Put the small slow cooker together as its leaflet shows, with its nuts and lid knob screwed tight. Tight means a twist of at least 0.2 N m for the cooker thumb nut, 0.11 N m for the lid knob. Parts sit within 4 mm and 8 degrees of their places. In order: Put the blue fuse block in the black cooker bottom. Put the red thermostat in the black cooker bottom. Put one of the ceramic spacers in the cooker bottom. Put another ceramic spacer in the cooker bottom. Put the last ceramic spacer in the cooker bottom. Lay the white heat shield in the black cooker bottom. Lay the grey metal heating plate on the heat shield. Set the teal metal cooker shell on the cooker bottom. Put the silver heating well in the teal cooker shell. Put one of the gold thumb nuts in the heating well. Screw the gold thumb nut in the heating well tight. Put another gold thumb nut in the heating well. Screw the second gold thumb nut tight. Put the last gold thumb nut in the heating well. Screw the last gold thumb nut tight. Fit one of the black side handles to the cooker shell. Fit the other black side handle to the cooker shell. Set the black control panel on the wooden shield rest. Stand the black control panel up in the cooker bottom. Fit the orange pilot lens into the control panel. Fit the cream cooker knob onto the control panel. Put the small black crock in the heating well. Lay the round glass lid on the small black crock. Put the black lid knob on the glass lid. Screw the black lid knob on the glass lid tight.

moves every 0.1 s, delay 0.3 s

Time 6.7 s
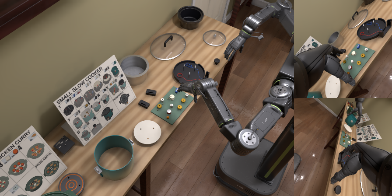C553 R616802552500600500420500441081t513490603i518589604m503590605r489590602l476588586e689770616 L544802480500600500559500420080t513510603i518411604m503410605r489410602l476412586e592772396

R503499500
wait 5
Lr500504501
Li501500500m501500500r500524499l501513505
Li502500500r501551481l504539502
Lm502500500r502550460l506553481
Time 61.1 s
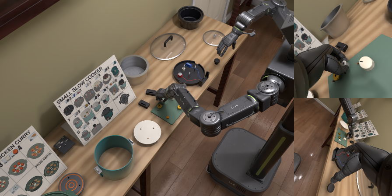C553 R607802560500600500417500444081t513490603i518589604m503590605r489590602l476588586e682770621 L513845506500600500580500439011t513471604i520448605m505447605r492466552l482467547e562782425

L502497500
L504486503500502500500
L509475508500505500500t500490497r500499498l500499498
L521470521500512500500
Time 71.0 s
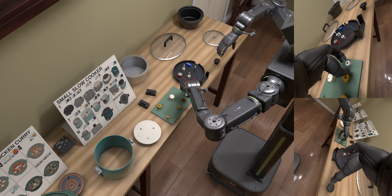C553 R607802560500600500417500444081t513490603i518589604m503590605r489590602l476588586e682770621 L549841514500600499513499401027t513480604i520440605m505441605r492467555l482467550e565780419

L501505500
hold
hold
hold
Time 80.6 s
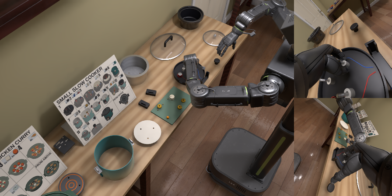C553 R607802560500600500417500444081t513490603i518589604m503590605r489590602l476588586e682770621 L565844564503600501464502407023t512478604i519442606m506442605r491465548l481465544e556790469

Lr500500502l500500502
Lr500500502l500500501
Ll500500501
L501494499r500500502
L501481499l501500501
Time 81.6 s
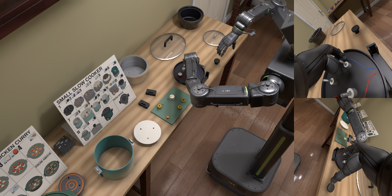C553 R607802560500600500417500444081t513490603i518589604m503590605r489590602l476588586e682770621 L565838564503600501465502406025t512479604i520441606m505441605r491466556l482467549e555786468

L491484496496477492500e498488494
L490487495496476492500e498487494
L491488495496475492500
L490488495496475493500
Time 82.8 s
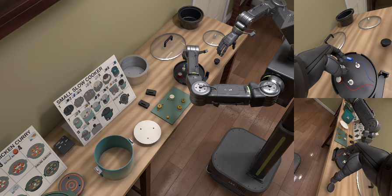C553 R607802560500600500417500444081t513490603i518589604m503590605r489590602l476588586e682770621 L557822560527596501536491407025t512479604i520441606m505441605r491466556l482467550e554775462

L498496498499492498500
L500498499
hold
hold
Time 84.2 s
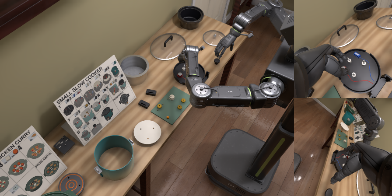C553 R598802552500600500420499439081t513490603i518589604m503590605r489590602l476588586e664770613 L546819548532595506559485421025t512479604i520441606m505441605r491466556l482467550e548774446

B510565563
B510564562
B510560559
B509554553
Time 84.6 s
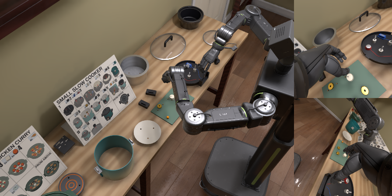C553 R571802519500600500432500427081t513490603i518589604m503590605r489590602l476588586e627770591 L520819507531594511571485431025t512479604i520441606m505441605r491466556l482467550e540774406

B508545544
B507535534
B504522522
B502509509
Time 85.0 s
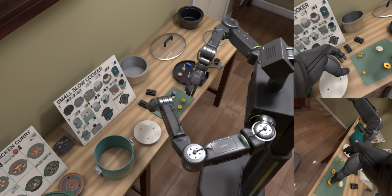C553 R551802483500600501445501417081t513490603i518589604m503590605r489590602l476588586e595770565 L503819462529594517582485444025t512479604i520441606m505441605r491466556l482467550e539774369

hold
hold
hold
hold
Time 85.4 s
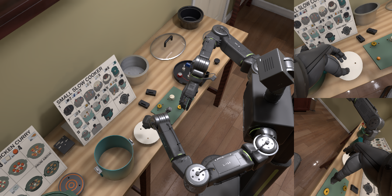C553 R546802470500600501449500414081t513490603i518589604m503590605r489590602l476588586e589770559 L499819448528594518584485448025t512479604i520441606m505441605r491466556l482467550e539774360

hold
hold
hold
hold
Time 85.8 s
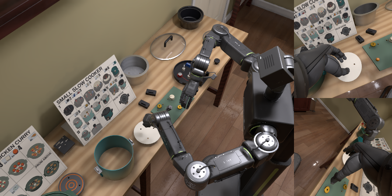C553 R546802472500600500449500414081t513490603i518589604m503590605r489590602l476588586e588770558 L499819449528594518584485448025t512479604i520441606m505441605r491466556l482467550e540774360

Lt501502501i500499500
Lt500508502i500491502m500495501r500501504l500501501
Lt500518502i499482502m500485502r500499521l502504510
Lt500525500i498475499m499480502r498477542l499492532
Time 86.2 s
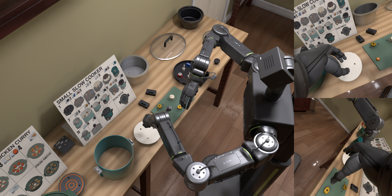C553 R546802472500600500449500414081t513490603i518589604m503590605r489590602l476588586e588770558 L499819449528594518584485448025t512479604i520441606m505441605r491466556l482467550e540774360

Lt501523497i497480496m498479500r498454542l494464539
Lm498482498r497446524l492447525
Lm499489498r500463505l493456505
Ll499477495
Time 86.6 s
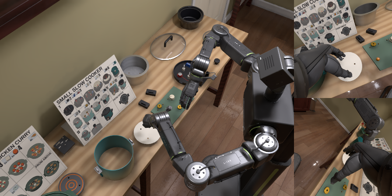C553 R546802472500600500449500414081t513490603i518589604m503590605r489590602l476588586e588770558 L499819449528594518584485448066t512501606i519419607m505425608r490458589l483467573e540774360

Lr501495498l501490496
hold
hold
Lr500499500l500499499
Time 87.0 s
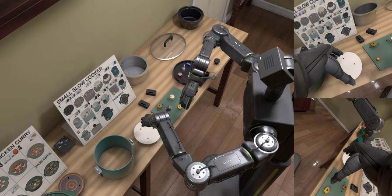C553 R546802472500600500449500414081t513490603i518589604m503590605r489590602l476588586e588770558 L499819449528594518584485448080t513510603i517415605m503411606r489411603l475416588e540774360

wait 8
R499501500499504499500t500505501i500495501m500495500r500495500l500497502 L501500499500497499500t500490502i500503500m500505500r500505500l500505503
R496502500499510497500t500510501i500490501m500489500r500489500l500492504 L500501498500495498500t500484502i500508500m500510500r500511500l500510504
R493504500498516495500t500511501i500487501m500488500r500488500l500491504 L499502497500491497500t500484501i501509500m500511500r500512500l500511504
R490506499497520494500t500513500i500488500m500488500r500488500l501491504 L498502497500488496500t500489500m500511500r500512500l500512502
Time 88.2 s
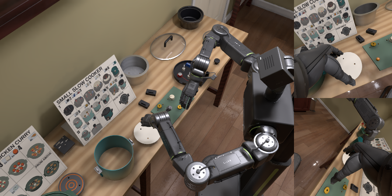C553 R546802472500600500449500414081t513490603i518589604m503590605r489590602l476588586e588770558 L499819449528594518584485448080t513510603i517415605m503411606r490410602l477415587e540774360

R487507499496523494500t500512500i500489500m500488500r500488500l501492502 L498503496500485495500t500490500i500507499m500512500r500512500l500511500
R486508500496524493500t500512500i500489500m500488500r500488500l500489502 L497504495500484495500t500488500i500509500m500512500r500512500
R485509500496524493500t500513500i500489500m500488500r500488500l500486501 L497504495500484494500t500494500i500510500m500512500r500512500l500500499
R485510500496524493500t500505500i500498500m500499500r500495500l500493500 L497505494500483494500t500496500i500510500m500505500r500505500l500502500
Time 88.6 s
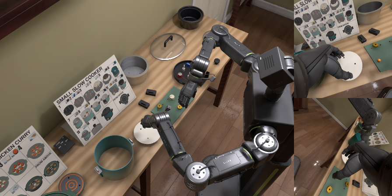C553 R544803472505600497435501424058t513504605i518574606m503575605r490575602l477578591e587771558 L498819448529593521588482457055t513493605i518425606m503424606r490425602l477431593e539774360

R484510500497525493500t501515497i500493499m500497499r500495500l500495500 L497505494500483494500t500497500i500505500m500506500r500505500
R483510500497525493500t500501500i500497500m500496500l500499500 L497505494500483495500t500498499i500502499m500501499
R483510500496525493500t500505499i500495499m500497499l500498500 L497505494500483495500t500493498i500503499m500504499
R483510501496525493500t501514496i500490498m500494499e490502492 L496504494499484495500t500499500m500501500
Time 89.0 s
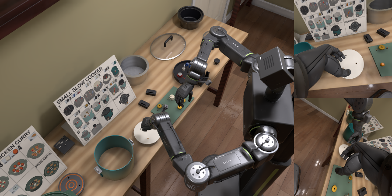C553 R538807471512599490416505446034t513518604i518564605m503565605r490563602l477564592e585772556 L497821446531591527594475476034t513484605i518438606m503437606r490437602l477437592e539774360

R483510501496525493500t500499500i500499500m500500501 L496504495500483494500t500496500i500504500m500502500
R483510501497524493500t499495501i500503501m500499501 L496504495500484494500t500493499i500505500m500502500
R483510500497524494500e488500489 L497505494500483494500t500501500i500499500m500501500e498499504
R483510500497524493500e487494490 L497505494500483494500e498497504
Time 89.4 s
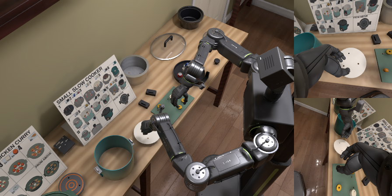C553 R533810471517597483406510467017t513528602i518555604m503560604r490561602l477562592e582773554 L496823445531590532595470491028t513480604i518440605m503439605r490439602l477438592e539775361

R482510500496525494500e489492491 L497505493500483494500m500499500e498497504
R482510501496525493500e488489489 L496504494500483494500e498499504
R482510501496525493500e488489489 L496505494499484495500e498502504
R483510501497524493500e488487488 L496504494499484495500t500501500
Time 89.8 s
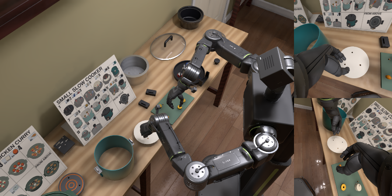C553 R527813471519595475402517493028t512519604i518560605m503560605r490561602l477562592e578772551 L494824444531587538593464508026t513480604i518440605m503441605r490439602l477438592e539774361

R483509500497524493500e487487486 L497504494500484495500
R483509500497525493500e487489486 L497504494500483494500e497497505
R483509500497525493500e488488486 L497505494500483494500e497493505
R483509501497525494500e487490484 L497504494500483494500e496493506
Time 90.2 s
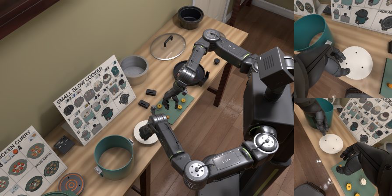C553 R521816471518592466405526518028t512519604i518560605m503560605r490561602l477562592e575768547 L493826442528586543587458525029t513481604i518440605m503440605r490439602l477438592e539774362

R483509501496525494500e488494485 L497504494500483494500e498491506
R483509501496525493500e488493484 L497504494500483494500e497490507
R483510500496524493500e487492482 L497504494499483494500e498491507
R483510500497524493500e487495482 L496504494499484495500e498490508
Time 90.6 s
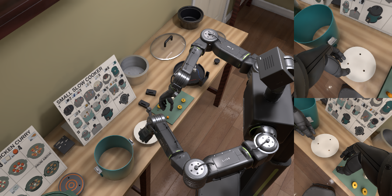C553 R516820471515589458416534541028t512519604i518560605m503560605r490561602l477562592e571765543 L491827440526584548578453540029t513481604i518440605m503440605r490439602l477438592e538772363

R484509500497524493500e487496481 L497504495499484495500e498490508
R484509500497525493500e488494480 L497504495500483495500e497492507
R484509501496525493500e488496481 L497504495500483494500e498496508
R484509500496525493500e488498481 L497504494500483494500e499494508
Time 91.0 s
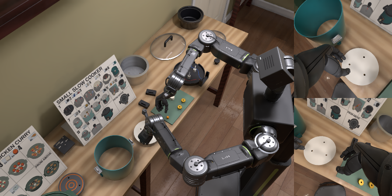C553 R510823471510586450432542560028t512519604i518560605m503560605r490561602l477562592e567763537 L490829438522582552567448554029t513481604i518440605m503440605r490439602l477438592e538769365

R484509500496525493500e488497479 L497504494500484494500e498493509
R485509500497525493500e489498479 L498504495500484494500
R485509500497525493500e489501479 L498504495500483494500
R486510500497524493500e489505480 L498504495499483494500e498497509
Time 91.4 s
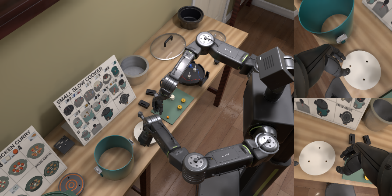C553 R504826471503583445455550574028t512519604i518560605m503560605r490561602l477562592e564762531 L488830437517581556552444565029t513481604i518440605m503440605r490439602l477438592e537767367

R487511500497524493500e490503479 L498506495499483495500e497495511
R487511500496524493500e490503478 L498506496499484495500e498496509
R488513500496525494500 L498508497500484495500e497501510
R490515500497524494500 L498509497500486495500
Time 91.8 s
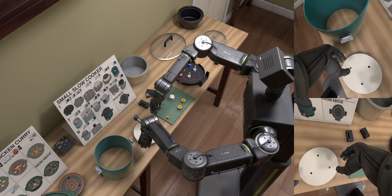C553 R498829470494582442480556581028t512519604i518560605m503560605r490561602l477562592e560762525 L487832435512580559535441573029t513481604i518440605m503440605r490439602l477438592e537765369

R493518500498519495500 L500512498500489496500
R496519500498514496500 L500513499
R498514500 L501510500
L501505500500498500500
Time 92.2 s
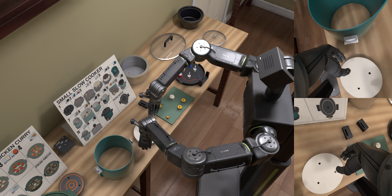C553 R494833470485580442506559580028t512519604i518560605m503560605r490561602l477562592e558764520 L486835434506580560520440577029t513481604i518440605m503440605r490439602l477438592e536766371

L502501500500499500500
hold
hold
hold
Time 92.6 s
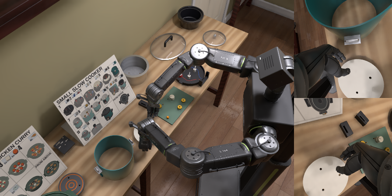C553 R493838470482580442515560578028t512519604i518560605m503560605r490561602l477562592e557767518 L486838434505580560515440578029t513481604i518440605m503440605r490439602l477438592e536767371

R501506500 L501506500
R502512500 L501512501
R502517500 L502517501
R502517500 L502517501
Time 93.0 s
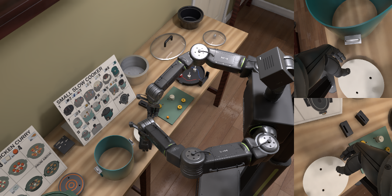C553 R493838470482580442515560578028t512519604i518560605m503560605r490561602l477562592e557767518 L486838434505580560515440578029t513481604i518440605m503440605r490439602l477438592e536767371

R501515498 L502514503
R501511495 L503511506
R501507492 L504507508
R500504492 L504504509
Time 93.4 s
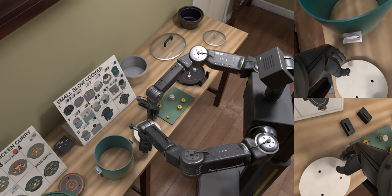C553 R493844470482580442515560578028t512519604i518560605m503560605r490561602l477562592e557770517 L486844434505580560515440578029t513481604i518440605m503440605r490439602l477438592e535770372

R500502494
L502500504
hold
hold
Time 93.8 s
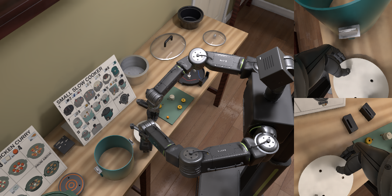C553 R493846468482580442515560578028t512519604i518560605m503560605r490561602l477562592e556772515 L487846437505580560515440578029t513481604i518440605m503440605r490439602l477438592e535772374

R502499500
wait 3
Rt500504501i500495500m500495500r500495500l500496500 Lt500496500i500504500m500505500r500505500l500504500
hold
Rt500505500i500494500m500495500r500495500l500496500 Lt500496500r500505500l500504500
Rt500506500i500494500m500495500r500495500l500495500 Lt500497500i500503500m500505500r500505500l500505500
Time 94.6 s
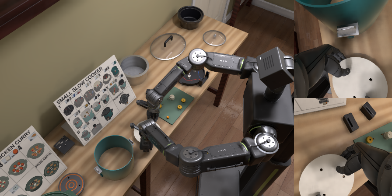C553 R493846467482580442515560578028t512519604i518560605m503560605r490561602l477562592e556772515 L487846437505580560515440578029t513481604i518440605m503440605r490439602l477438592e535772375

Rt500506500i500494500m500495500r500495500l500495500 Lt500497500i500503500m500505500r500505500l500505500
Ri500494500m500494500r500495500l500494500 Lt500497500i500503500m500505500r500505500l500505500
Rt500500499i500499500m500494500r500495500l500494500 Lt500497500i500504500m500505500r500505500l500506500
Ri500500499m500494500r500494500l500494500 Lt500497500m500505500r500506500l500506500
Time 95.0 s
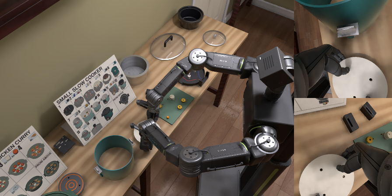C553 R493846467482580442515560578016t512525605i518553606m503553606r490554602l477556592e556772515 L487846437505580560515440578019t513477604i518445605m503446605r490446602l477444592e535772375

Rm500494500r500499500l500494500 Lt500498500i500504500m500505500r500500499l500506500
Rt501504499i500496499m500499499r500499499l500494500 Lt500501500i500499500m500505500l500506500
Rt501510498i500493499m500500499r500498499l501499500 Lm500505500l500503500
Rt501515496i500491498m500499498l501498499 Lt500494499i500502499m500501499r500500501
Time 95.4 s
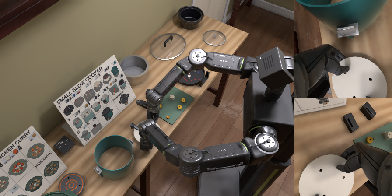C553 R493846467482580442515560578012t512524605i518552606m503546606r489548603l476549592e556772515 L487846437505580560515440578012t513475604i518448605m503452605r490451603l477451592e535772374

Rt501516495m500497498l502497499 Lt500488497i500505499m500501498r500500501
Ri499492497l501498499 Lt501484495i500508498m501502497r500501500l501501499
Rt501514496r501497499 Lt501487496m501504498r500503499
Rl501498499 Lm501505498l502503499
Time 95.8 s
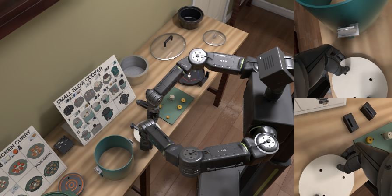C553 R493846467482580442515560578010t513526604i518550606m503546605r489548602l476547592e556772515 L487846437505579560515440578010t513474604i518448605m503454606r490449602l476453593e535772374

Li499507498m500505498r500502499
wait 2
R501492500 L501492500
R502485501 L502485502
R504477506501501500500e502485505 L504477507499501500500
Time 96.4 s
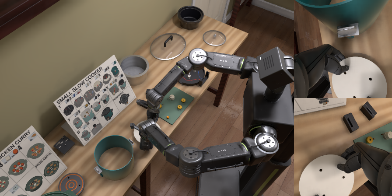C553 R493846467482579442515561578009t513526604i518550605m503546605r490548602l476547592e556772515 L487846437505579561515439578008t513473604i518449605m503454605r489450602l477453592e535772374

R508474512501502500500e505481512 L506474514499502500500
R512475521501503500500 L509476523499503500500
R515479527501504500500 L511479529499503500500e497485523
R515482529 L512483531499503500500e498481526
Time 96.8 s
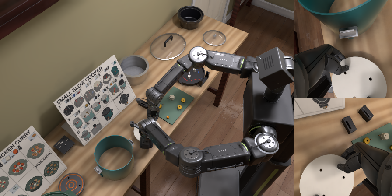C553 R493840469481579442515561578009t513527604i518550605m503546605r490547602l476547592e557768518 L487840438505579561516439578008t513472604i518449605m503454605r489451602l477454592e535769374

R514485527500503499500 L511485529499503500500e498484526
R512487522500503499500 L509487524e499489521
R510490516 L507490518500502500500e500494514
R506493509501502500500 L505494511t500488496r500500501l501502499
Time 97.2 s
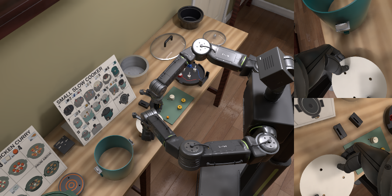C553 R497834477479579443518561578008t513527604i518550605m503546605r490547602l476547592e561763526 L490834447508579560518439577008t513472604i518449605m503454606r489451602l477454592e534764380

hold
Rt500512496i500491497m501498499l502499500
L502499501499500501500i500508497r500503499
hold
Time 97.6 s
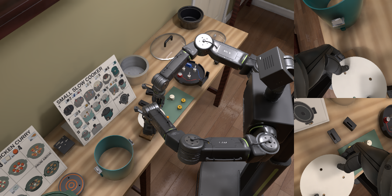C553 R500832481478579443519561577008t513527604i518550605m503546605r490547602l476547592e563761531 L492832452509579560520439577008t513472604i518448605m503454606r489450603l477453592e534762383

hold
hold
B498495500
R501500499 B493486500
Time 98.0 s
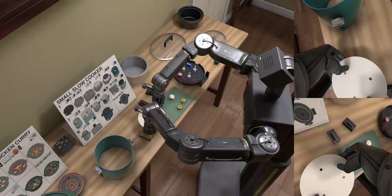C553 R500832482478579443520561577008t513527604i518550605m504546605r490547602l477548592e563761531 L492832452509579560520439577008t513472604i518449605m503454606r489451603l477453592e534762384

B488475500
L504498504 B483465500
B479456500
B476449499
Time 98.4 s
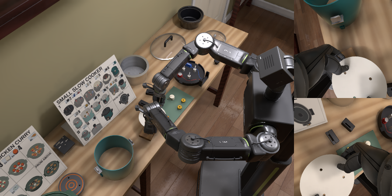C553 R502832485479580443520560577008t513527604i518550605m504546605r490547602l477548592e567761536 L495832456509579561520439577008t513472604i518449605m503454606r489451603l477453592e538762388

B474444499
B472441500
B471439500
Lm500506497 B471438499
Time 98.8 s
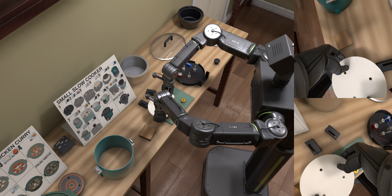C553 R517832505478579443520561577008t513527604i518550605m504546605r490547602l477548592e581761554 L509832475509579560520439577008t513472604i518449605m503454606r489451602l477453592e551762407

B472440499
B473444500
B476450500
B480457499
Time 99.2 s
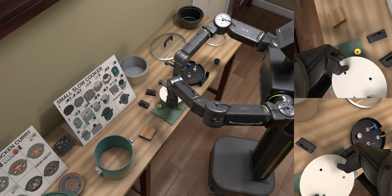C553 R534832528478579443520561577008t513527604i518550605m504546605r490547602l477548592e597761577 L526832499509579560520439577008t513472604i518449605m503454606r489451602l477453592e568762430

B484465499
Rt499512497m499499500l502497499 B488475500
B493485500
hold
